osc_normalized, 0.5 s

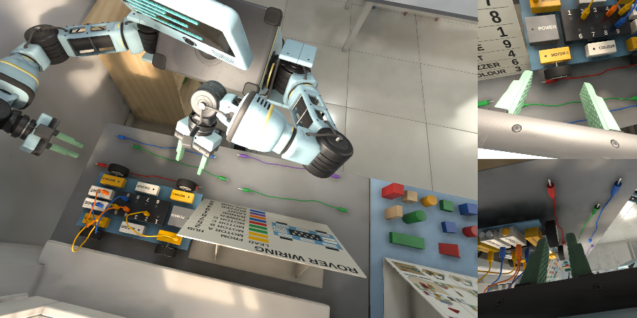R 562 -305 837, -10 69 -72, -98 -18 -4, 25. L 499 61 904, 50 -13 -86, -24 -97 0, 65. Base. Camera 713 252 1565, -38 -9 -92, -34 94 5

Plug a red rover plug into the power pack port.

[-0.007, 0.045, -0.283, 0.008, 0.057, -0.071, 0.55, 0.004, 0.000, 0.001, 0.000, 0.000, 0.000, -0.18, 0.000, 0.000, 0.000]
